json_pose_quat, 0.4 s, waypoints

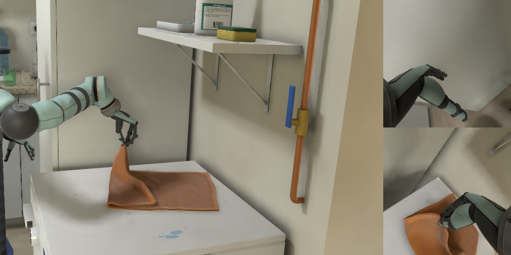R 534 -290 967, 1 1 -100, 100 -1 1, 0, tips 12 29 105, 18 41 105, 4 41 105. L 236 239 762, 0 0 -100, -100 0 0, 81, tips 13 10 103, 18 -89 104, 3 -89 105. Camera 156 -1658 1390, 39 89 -25, 92 -39 6
{"right": {"position": [0.534, -0.290, 0.967], "rotation": [0.002, 0.709, 0.705, 0.006], "gripper": 0.000, "thumb": [0.012, 0.029, 0.105], "index": [0.018, 0.041, 0.105], "middle": [0.004, 0.041, 0.105]}, "left": {"position": [0.236, 0.239, 0.762], "rotation": [0.001, -0.707, 0.707, 0.001], "gripper": 0.081, "thumb": [0.013, 0.010, 0.103], "index": [0.018, -0.089, 0.104], "middle": [0.003, -0.089, 0.105]}}

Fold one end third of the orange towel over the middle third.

{"right": {"position": [0.606, -0.290, 0.927], "rotation": [0.001, 0.702, 0.712, 0.001], "thumb": [0.017, 0.063, 0.087], "index": [0.015, 0.019, 0.092], "middle": [0.004, 0.031, 0.099]}, "left": {"rotation": [0.000, -0.707, 0.707, 0.000]}}
